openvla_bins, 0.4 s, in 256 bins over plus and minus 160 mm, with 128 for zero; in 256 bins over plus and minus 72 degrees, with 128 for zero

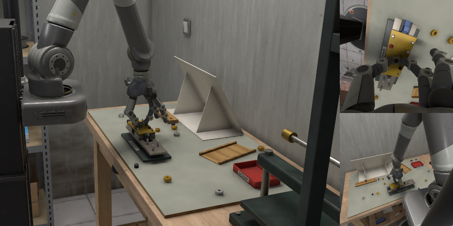R -111 31 1785, -1 94 33, 80 -19 57, 18, tips 0 -22 175, 30 95 176, 0 19 177, -30 96 176. Base. Camera 707, 3 -95 -32

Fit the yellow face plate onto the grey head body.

128 131 129 128 128 128 5 128 128 128 128 128 128 128 127 128 128 128 128 128 128 128
